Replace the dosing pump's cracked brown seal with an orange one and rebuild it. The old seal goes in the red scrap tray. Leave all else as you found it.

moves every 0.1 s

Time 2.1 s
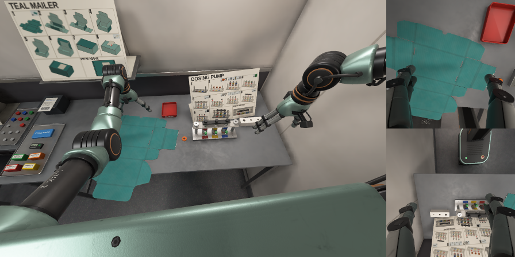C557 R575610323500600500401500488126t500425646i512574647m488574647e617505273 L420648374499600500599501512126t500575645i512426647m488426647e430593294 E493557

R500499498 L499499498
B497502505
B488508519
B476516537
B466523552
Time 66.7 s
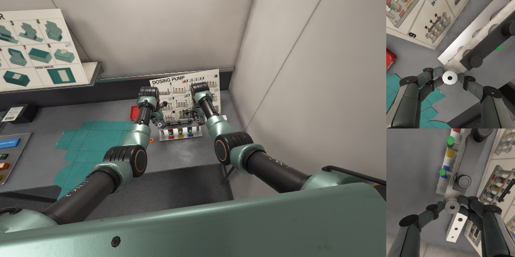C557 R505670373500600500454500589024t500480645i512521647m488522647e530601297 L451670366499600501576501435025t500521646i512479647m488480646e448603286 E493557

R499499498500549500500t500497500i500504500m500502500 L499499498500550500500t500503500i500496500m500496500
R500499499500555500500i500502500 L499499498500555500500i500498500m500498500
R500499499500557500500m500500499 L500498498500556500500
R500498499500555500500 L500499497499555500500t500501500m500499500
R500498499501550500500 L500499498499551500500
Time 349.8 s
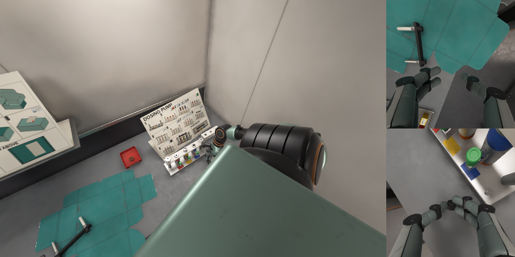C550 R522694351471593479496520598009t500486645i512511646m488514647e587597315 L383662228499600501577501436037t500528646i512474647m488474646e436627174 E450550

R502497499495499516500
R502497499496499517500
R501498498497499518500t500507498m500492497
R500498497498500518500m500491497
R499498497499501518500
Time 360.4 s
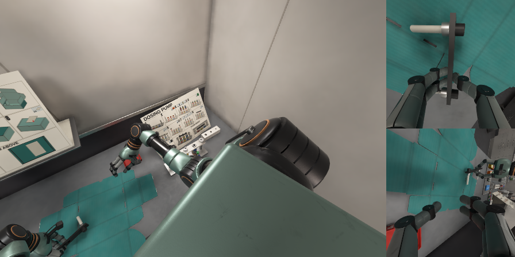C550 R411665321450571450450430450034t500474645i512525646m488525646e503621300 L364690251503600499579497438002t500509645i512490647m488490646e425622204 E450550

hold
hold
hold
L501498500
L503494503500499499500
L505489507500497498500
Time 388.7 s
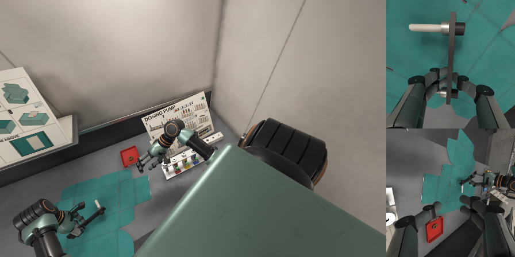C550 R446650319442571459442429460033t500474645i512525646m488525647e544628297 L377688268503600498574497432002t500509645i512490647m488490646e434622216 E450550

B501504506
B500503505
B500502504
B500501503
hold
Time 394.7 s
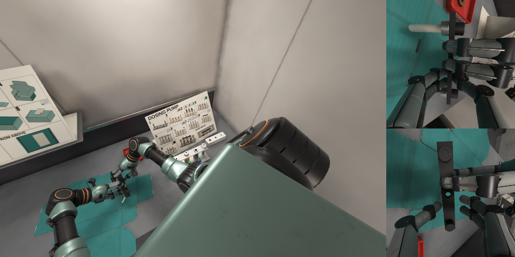C550 R406680317448575459440434455033t500474645i512525646m488525647e501622294 L413680307553572545557431544002t500509645i512490647m488490646e434617225 E450550

R503501499
Rt500504500m500495500
Rt500504500i500495500m500495500
R501499500t500504500i500496500m500495500
Rt500504500i500495500m500495500
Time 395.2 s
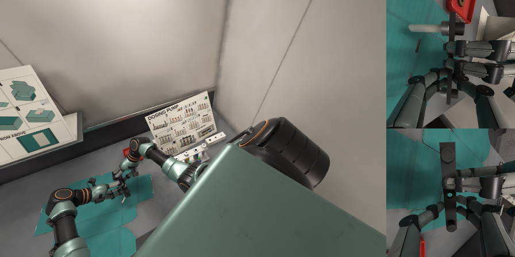C550 R407681317448575459440434455020t500480645i512518647m488518647e501622294 L413680307553572545557431544002t500509645i512490647m488490646e434617225 E450550

Rt500501500i500495500m500495500
Rt500503499i500497499m500497499
Rt500512496i500492497m500492497
Rt500520492i500486494m500486494
Rt500520491i500485494m500485494
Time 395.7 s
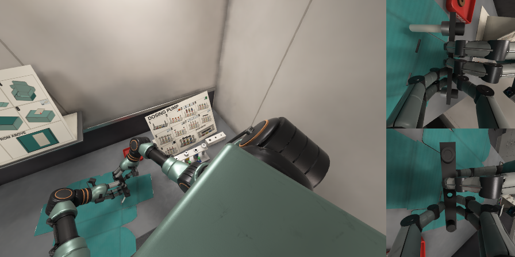C550 R407681317448575459440434455016t500482645i512516646m488516647e501622294 L413680307553572545557431544002t500509645i512490647m488490646e434617225 E450550

Rt500521490i500483493m500483493
Rt500520491 Lt500485493i500516492m500513494
Lt500495498i500506498m500505498
Lt500501500i500499500m500499500
Lt500502500i500498500m500498500
Lt500503500i500497500m500497500
Lt500504500i500496500m500496500
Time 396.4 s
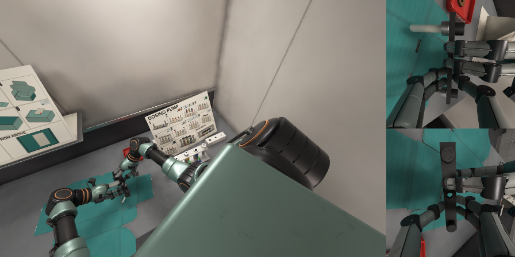C550 R407681317448575459440434455016t500483645i512516646m488516646e501622294 L412680307553572545557431544008t500512646i512487647m488487647e434617225 E450550

Lt500506500i500495500m500494500
Lt500505500m500496500
Li500498499m500498500
hold
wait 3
L500498498
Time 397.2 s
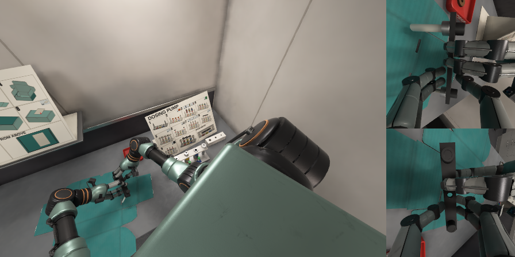C550 R407681317448575459440434455016t500483645i512516646m488516646e501622294 L412680307553572545557431544018t500518646i512483646m488483647e434617225 E450550

L499496496
L497493494
L496489491
L493485489
L490482488
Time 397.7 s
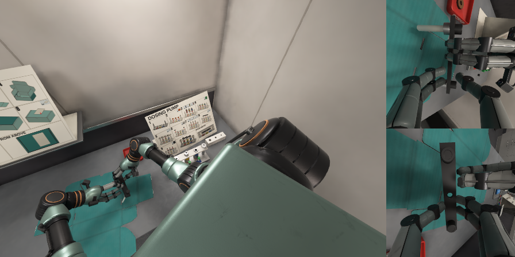C550 R407681317448575459440434455016t500483645i512516646m488516646e501622294 L409675303553572545557431544018t500518646i512483646m488483647e434619222 E450550

L487480488
L487481487500500500500
L490485489
L493488492
R501498499 L496492496
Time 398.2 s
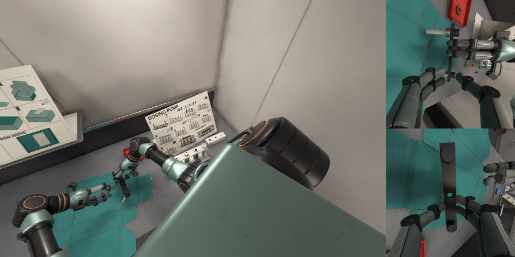C550 R407681317448575459440434455016t500483645i512516646m488516646e501622294 L403667298553572545557431544018t500518646i512483646m488483647e431620218 E450550

L498496498
L500498499
hold
hold
R503498501
R506497502
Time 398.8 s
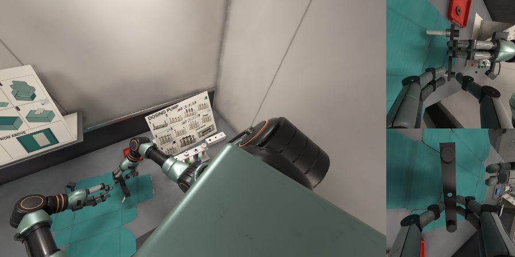C550 R407681317448575459440434455016t500483645i512516646m488516646e501622294 L403667298553572545557431544018t500518646i512483646m488483647e431620218 E450550

R509497504500502499500
R510496504500505498500
R511496505500508497500
R512495507500510497500
R514495507501512496500
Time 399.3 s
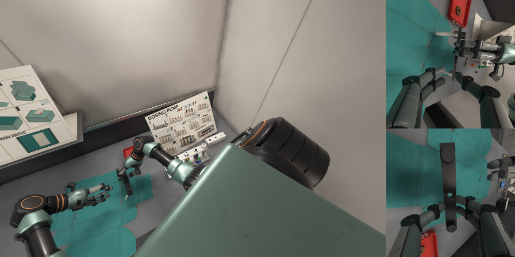C550 R412679320447577464434436461016t500483645i512516646m488516646e506625292 L403667298553572545557431544018t500518646i512483646m488483647e431620218 E450550

R515495507501514495500
R514496507500515495500
R514496507500515495500
R514496506501515495500
R513496506501516495500
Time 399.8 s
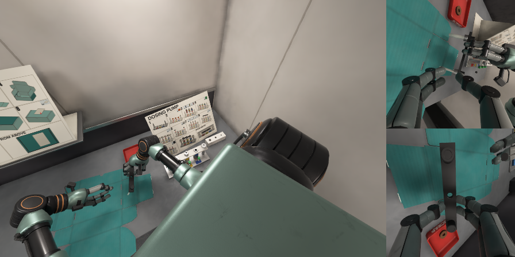C550 R420678325447582481419444482016t500483645i512516646m488516646e513628286 L403667298553572545557431544018t500518646i512483646m488483647e430620218 E450550

R513495506500516495500
R513495506500515494500
R513496506501515494500
R513496507501515495500
R514497507500515495500
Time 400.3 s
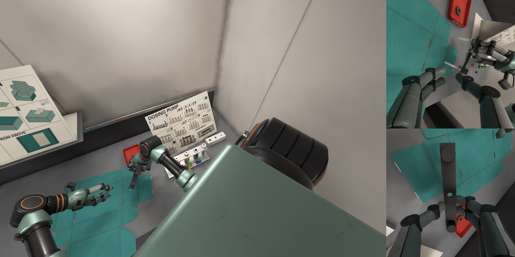C550 R427676330452588497412452507016t500483645i512516646m488516646e516629280 L403667298553572545557431544018t500518646i512483646m488483647e430620218 E450550

R515497508500515495500
R514496508501515495500
R513497508501513495500
R512497507500511495500
R511496506500510496500
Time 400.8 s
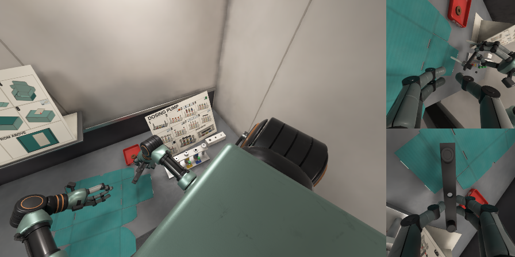C550 R434675335461592508413461529016t500483645i512516646m488516646e517629278 L403667298553572545557431544018t500518646i512483646m488483647e430620218 E450550

R510496505501508497500
R508497504501506498500
R505498502
R503498501500502500500
R502499500
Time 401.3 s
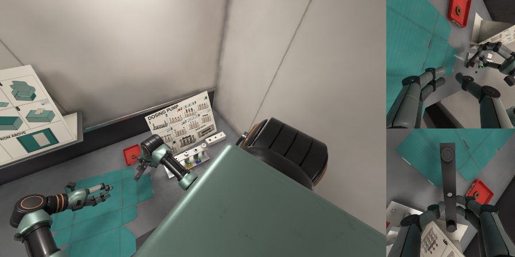C550 R437675337465593513415463538016t500483645i512516646m488516646e518629278 L403667298553572545557431544018t500518646i512483646m488483647e430620218 E450550

hold
hold
R501498499
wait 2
R503494501
R505489503
R508482504
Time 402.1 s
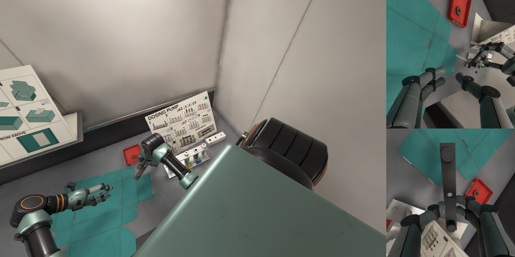C550 R438673338465593513415463538016t500483645i512516646m488516646e519630279 L403667298553572545557431544018t500518646i512483646m488483647e430620218 E450550

R510477506
R510476506
R510475507500501499500
R511473507499503498500
R511473508498505498500
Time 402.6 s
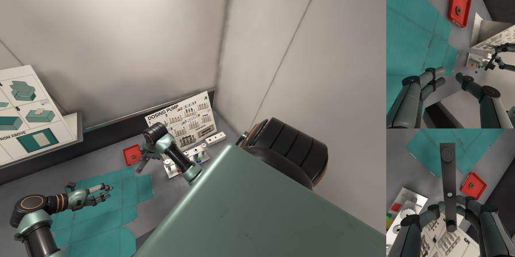C550 R444660342467593513415464540016t500483645i512516646m488516646e521630284 L403667298553572545557431544018t500518646i512483646m488483647e430620218 E450550

R512475508497507498500
R512476508497508497500
R515479508497509496500
R518483508497509496500
R521488509496509497500
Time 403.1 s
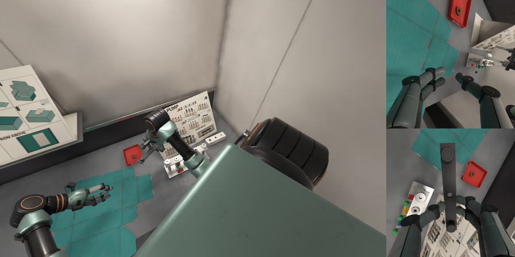C550 R451649346474596513421472554016t500483645i512516646m488516646e522628294 L403667298553572545557431544018t500518646i512483646m488483647e430620218 E450550

R523491511496510497500
R524495511496510496500
R525496511496511496500
R527496510497511496500
R529497508497510495500
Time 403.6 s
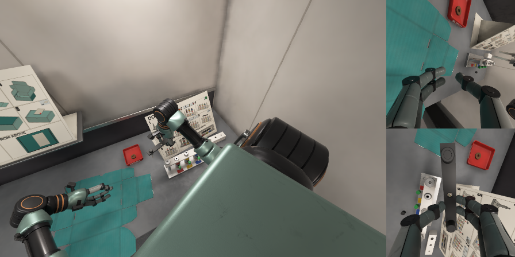C550 R464646353483598510432481570016t500483645i512516646m488516646e534625307 L403667298553572545557431544018t500518646i512483646m488483647e430620218 E450550

R529498506496510496500
R528500503496510497500
R529501501497509496500
R529501500497509496500
R529501499497508497500
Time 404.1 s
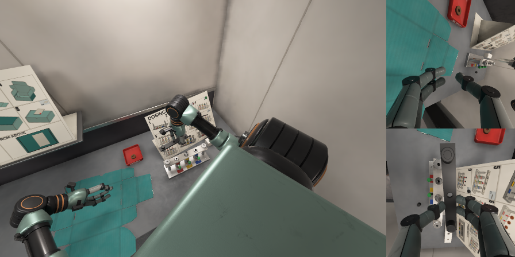C550 R480647355492600506445491583016t500483645i512516646m488516646e550619316 L403667298553572545557431544018t500518646i512483646m488483647e430619218 E450550

R529502498497507498500
R527505497498506498500
R524508496498504498500
R518511496499502499500
R510512497
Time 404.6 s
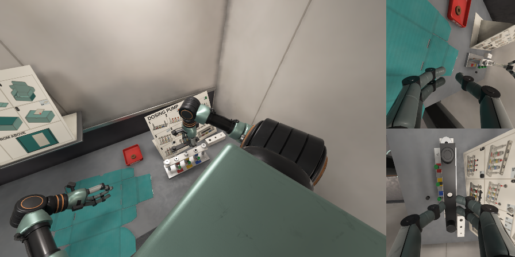C550 R493651354496600503452496588016t500483645i512516646m488516646e568608321 L403667298553572545557431544018t500518646i512483646m488483647e430619218 E450550

R504509498
R501505498
R499501499
R499500499
hold
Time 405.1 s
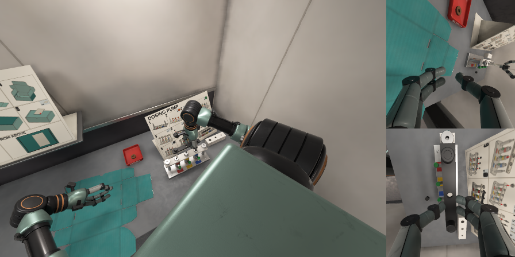C550 R494655354496600503452496588016t500483645i512516646m488516646e569609320 L403667298553572545557431544018t500518646i512483646m488483647e430619218 E450550

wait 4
R500498498
hold
R500498498
hold
hold
R499499499
R499500499500501501500
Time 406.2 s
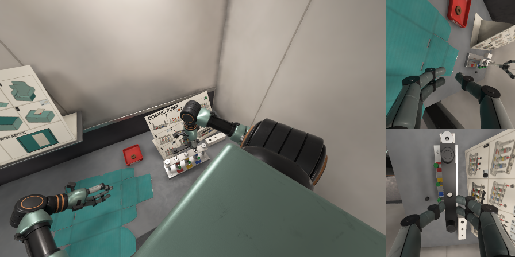C550 R494655354496600503452495588016t500483645i512516646m488516646e568609319 L403667298553572545557431544018t500518646i512483646m488483647e430619218 E450550

R499500499
R499500499
R499501499
R500502499
R501502499
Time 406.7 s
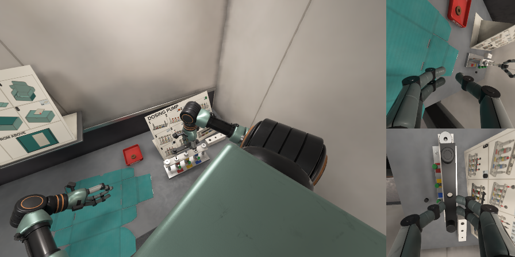C550 R493656354495600503453495588016t500483645i512516646m488516646e567611319 L403667298553572545557431544018t500518646i512483646m488483647e430619218 E450550

hold
hold
hold
R501499498
R500499497500501501500
R500499497
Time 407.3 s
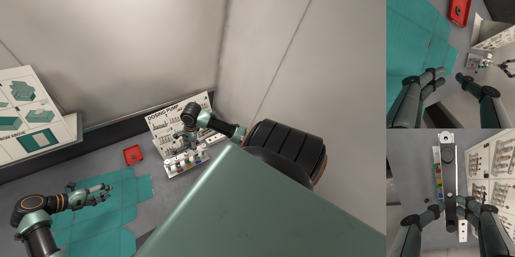C550 R493657354495600503454495588016t500483645i512516646m488516646e568610318 L403667298553572545557431544018t500518646i512483646m488483647e430619218 E450550

R500500498
R500500499
R500501499
R500501499
R501501498
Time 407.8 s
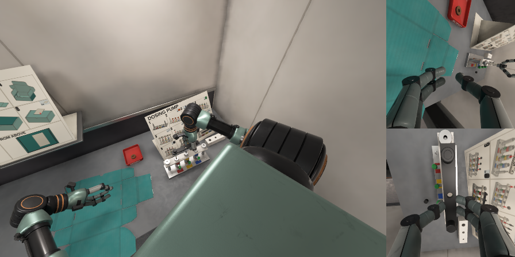C550 R493658354494600503454495589016t500483645i512516646m488516646e568611318 L403667298553572545557431544018t500518646i512483646m488483647e430619218 E450550

R501501498
R500501498
R500501498
R500501499
R500501499
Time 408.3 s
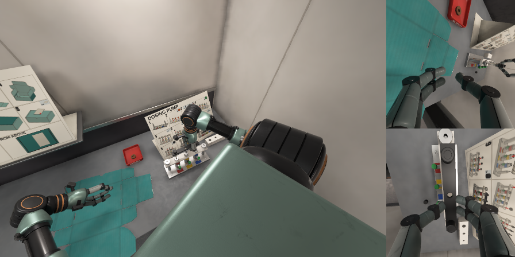C550 R493659354494600503454495589016t500483645i512516646m488516646e567612317 L403667298553572545557431544018t500518646i512483646m488483647e430619218 E450550

R500501499
R501501498
R501502498
R501502498
hold
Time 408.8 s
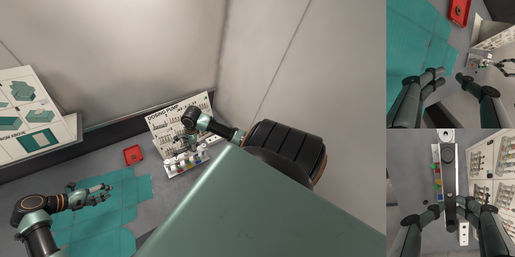C550 R493661354495600503454495589016t500483645i512516646m488516646e567612316 L403667298553572545557431544018t500518646i512483646m488483647e430619218 E450550

R500500498
hold
hold
hold
R501499499
R501501499
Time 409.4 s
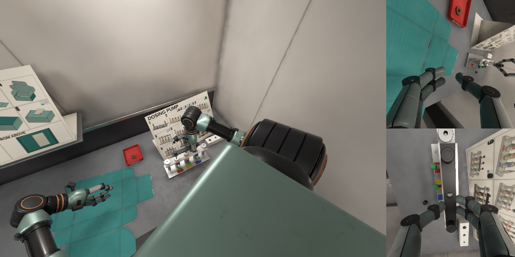C550 R493662354494600503454495589016t500483645i512516646m488516646e567613315 L403667298553572545557431544018t500518646i512483646m488483647e430619218 E450550

R500503499
R500504499
R500503499
R501504498
R501504498
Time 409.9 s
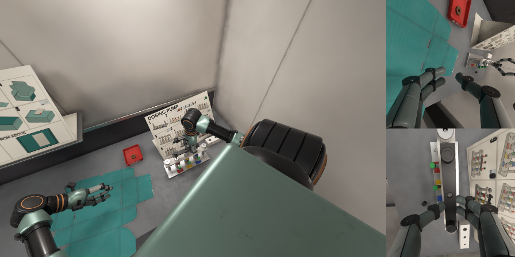C550 R494665354494600503454495589016t500483645i512516646m488516646e567614314 L403667298553572545557431544018t500518646i512483646m488483647e430619218 E450550

R500504498
R500502499
R500502499
R501502499
R501502498
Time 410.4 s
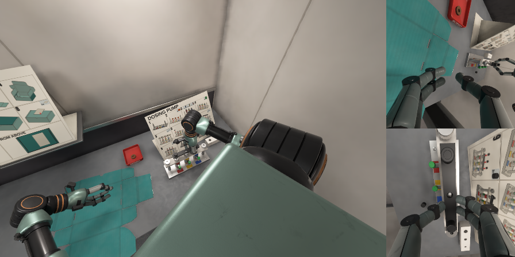C550 R494667354495600503454495589016t500483645i512516646m488516646e566615312 L403667298553572545557431544018t500518646i512483646m488483647e430619218 E450550

R500501498
R500502499
R500503499
R500503498
R500503498
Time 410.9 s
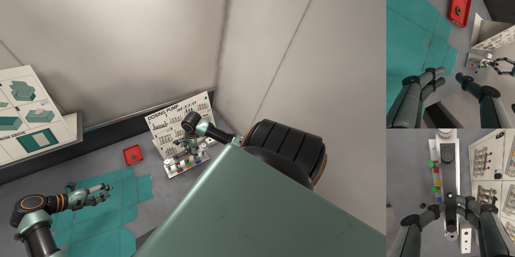C550 R493669354494600503454495589016t500483645i512516646m488516646e565616311 L403667298553572545557431544018t500518646i512483646m488483647e430619218 E450550

R500502499
R501501499
R501501499
hold
R500500498
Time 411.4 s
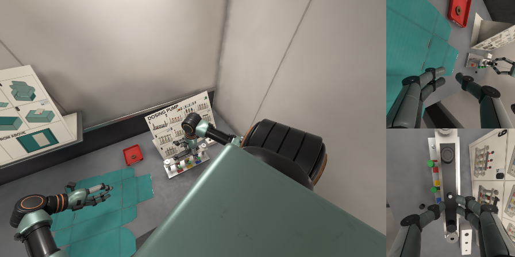C550 R494671354494600503454495589016t500483645i512516646m488516646e565617310 L403667298553572545557431544018t500518646i512483646m488483647e430619218 E450550

hold
hold
R500501499t500515494i500488496m500487496
Rt500505498i500496499m500496499
Rt500499500i500501500m500501500
R501500499t500498500i500502500m500502500
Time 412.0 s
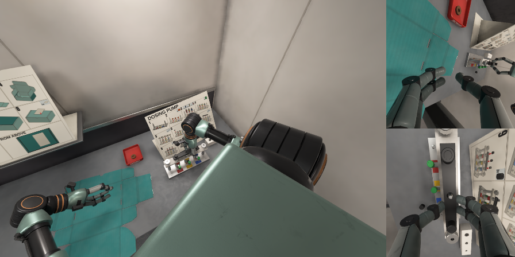C550 R493671354494600503454495589018t500482645i512517647m488517647e564617310 L403667298553572545557431544018t500518646i512483646m488483647e430619218 E450550

Rt500497500i500503500m500503500
R500497498t500496500i500504500m500504500
R500484498t500491500i500508500m500509500
R502472496501498500500t500493501
R511474490500487499500
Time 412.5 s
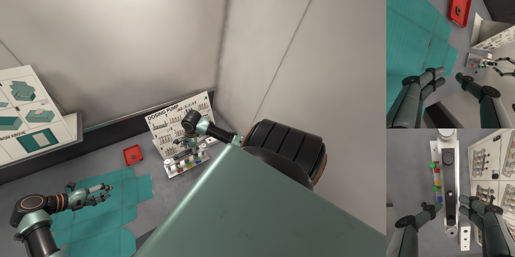C550 R494665353494600503453494588034t500473645i512524647m488525647e567614313 L403667298553572545557431544018t500518646i512483646m488483647e430619218 E450550

R521484483499476497500i500503500
R530494479499468497500
R534503478499463497500
R536514478499461497500
R534524478500463497500
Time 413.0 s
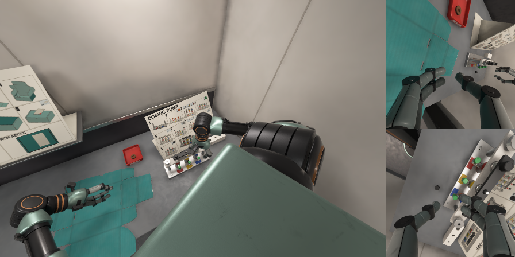C550 R509664343499600500411499546038t500472646i512527647m488527647e585594320 L403667298553572545557431544018t500518646i512483646m488483647e430619218 E450550

R527535482500468498500
R520542485500473499500
R512541490500482500500
R506535495500490500500
R502524498500495500500
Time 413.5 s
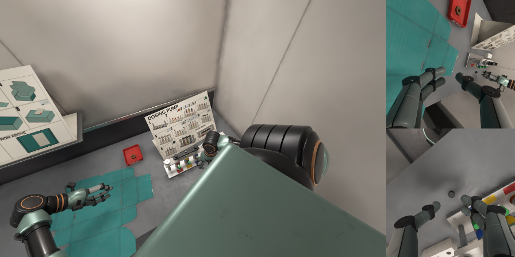C550 R518683337500600500400500506038t500472646i512527647m488527647e587603304 L403667298553572545557431544018t500518646i512483646m488483647e430619218 E450550

R500513499
R500505499 L500499499
R500502499
hold
hold
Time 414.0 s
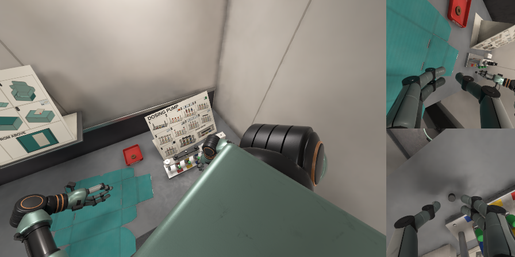C550 R518689337500600500400500503038t500472646i512527647m488527647e586607300 L403667298553572545557431544018t500518646i512483646m488483647e430619218 E450550

hold
hold
R500502500
R500507500
R501511500
R501512500
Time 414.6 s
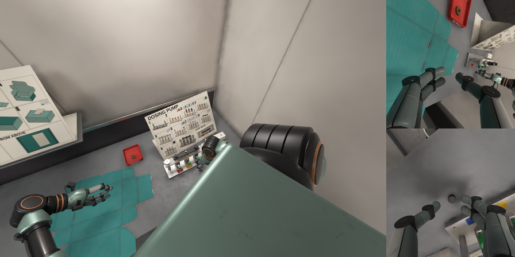C550 R519693337501600500400501503038t500472646i512527647m488527647e584609299 L403667298553572545557431544018t500518646i512483646m488483647e430619218 E450550

R501511499
R500509498
R500506498
R500504499
R501503499
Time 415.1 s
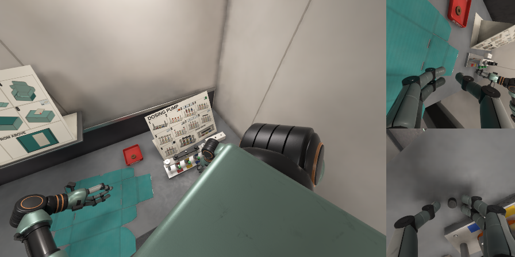C550 R519697337500600500400500503038t500472646i512527647m488527647e582612296 L403667298553572545557431544018t500518646i512483646m488483647e430619218 E450550

hold
R500500499
hold
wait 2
Rt500506500i500495500m500494500
hold
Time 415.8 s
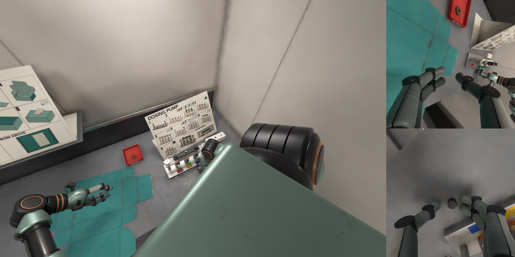C550 R519698337500600500400500503036t500473646i512527647m488526647e581612295 L403667298553572545557431544018t500518646i512483646m488483647e430619218 E450550

R500499499t500506500i500495500
Rt500506500i500495500m500494500
Rt500506500i500495500m500494500
Rt500506500i500495500m500494500
Rt500506500i500495500m500494500
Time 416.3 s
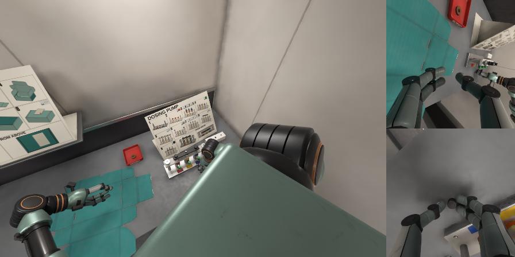C550 R519698337500600500400500503018t500483646i512519647m488517647e581612295 L403667298553572545557431544018t500518646i512483646m488483647e430619218 E450550

Rt500506500i500495500m500494500
Rt500506500i500495500m500494500
Rt500501500i500494500m500494500
Rt500504498i500497499m500497499
Rt500509496i500494497m500494497
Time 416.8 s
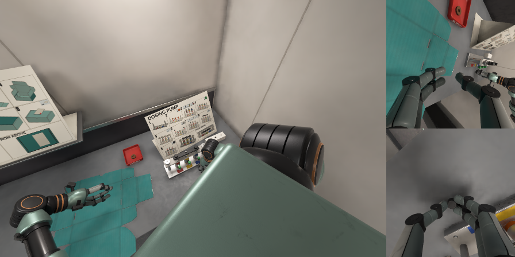C550 R518698337500600500400500503009t500486646i512514647m488511648e581612295 L403667298553572545557431544018t500518646i512483646m488483647e430619218 E450550

Rt500514494i500492496m500492496
Rt500514494i500490496m500491496
Rt500514494i500489496m500491496
Rt500513494
hold
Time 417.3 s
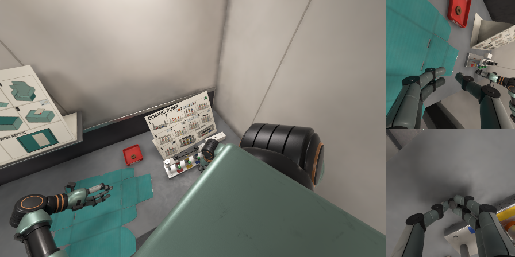C550 R519698337500600500400500503006t500489645i512514647m488510646e581612295 L403667298553572545557431544018t500518646i512483646m488483647e430619218 E450550

hold
R500494499
R500488499
R500482499
R500477500500501500500
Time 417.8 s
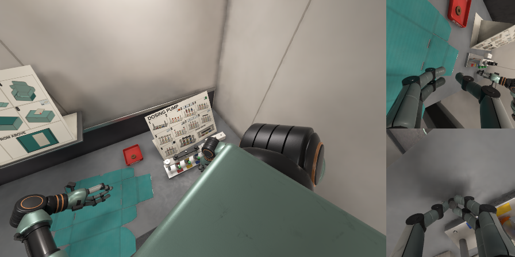C550 R518694337500600500400500503006t500489645i512514647m488510646e583610298 L403667298553572545557431544018t500518646i512483646m488483647e430619218 E450550

R500472500
R499470500500501500500
R498472501500506500500
R497475501500510500500
R494477502500513500500
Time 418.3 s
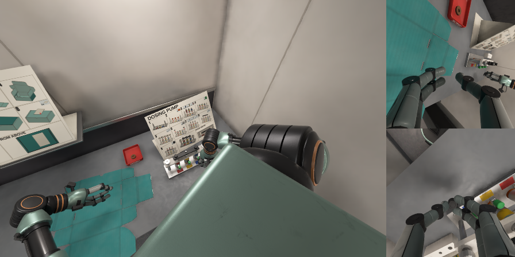C550 R517679338501600500401500512006t500489645i512514647m488510646e589599309 L403667298553572545557431544018t500518646i512483646m488483647e430619218 E450550

R492479502500514500500
R492480502500515500500
R493480501500516500500
R492481501500516500500
R490483502500516501500
